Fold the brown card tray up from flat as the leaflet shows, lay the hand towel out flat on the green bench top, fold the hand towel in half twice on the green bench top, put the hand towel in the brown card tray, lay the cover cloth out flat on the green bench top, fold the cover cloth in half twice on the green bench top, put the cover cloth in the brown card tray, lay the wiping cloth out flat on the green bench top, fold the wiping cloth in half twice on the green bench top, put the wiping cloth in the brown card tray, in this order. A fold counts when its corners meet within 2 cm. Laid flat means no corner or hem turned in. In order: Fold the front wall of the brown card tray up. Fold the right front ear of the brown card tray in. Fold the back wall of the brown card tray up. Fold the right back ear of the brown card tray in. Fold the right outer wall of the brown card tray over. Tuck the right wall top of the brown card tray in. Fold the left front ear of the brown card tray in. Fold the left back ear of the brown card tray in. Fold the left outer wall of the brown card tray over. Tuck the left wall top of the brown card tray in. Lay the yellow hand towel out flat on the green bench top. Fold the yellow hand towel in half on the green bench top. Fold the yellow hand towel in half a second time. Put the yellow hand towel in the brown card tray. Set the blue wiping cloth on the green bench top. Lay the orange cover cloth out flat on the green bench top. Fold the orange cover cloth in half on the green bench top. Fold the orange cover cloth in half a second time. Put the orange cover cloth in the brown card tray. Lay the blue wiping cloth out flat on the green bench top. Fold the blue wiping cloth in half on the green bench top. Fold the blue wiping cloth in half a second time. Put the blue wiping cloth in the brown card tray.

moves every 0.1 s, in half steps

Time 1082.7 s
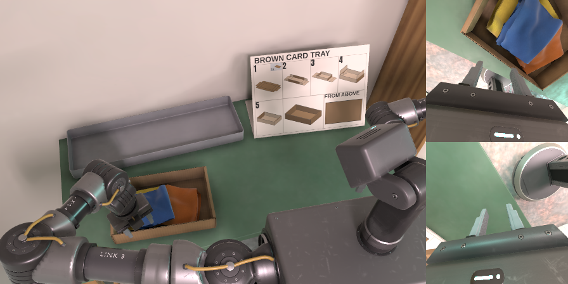C552 R610781426500600500487500401040e664686434 L442772386510599507581488557060e409686330

L515498476496500505500
L509500487
hold
hold
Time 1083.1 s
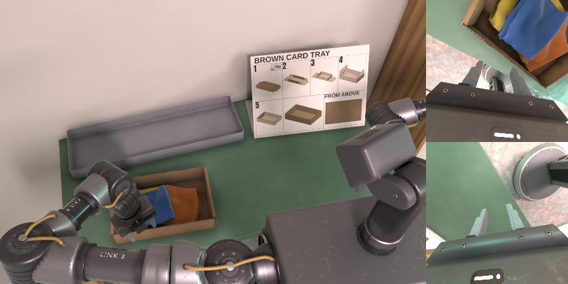C552 R610781426500600500487500401040e664686434 L444772383508600506581490558060e409686330

R502490501500500500507 L498490499501500498505
R502478501500500500521 L497480497503500497514
R502464501 L494466498504500495500
R503456500500500500529 L493458499505500494519
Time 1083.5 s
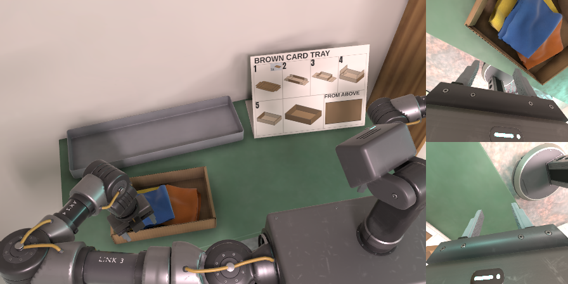C552 R611776427500600500487500401068e665683434 L443768383510599508581487557081e409685327

R504448501 L490448499505500491500
R504444501500500500517e501440490 L489446498506500490509
R502444501 L489446498505500491500
R502450501498500499507 L491452498504500493505
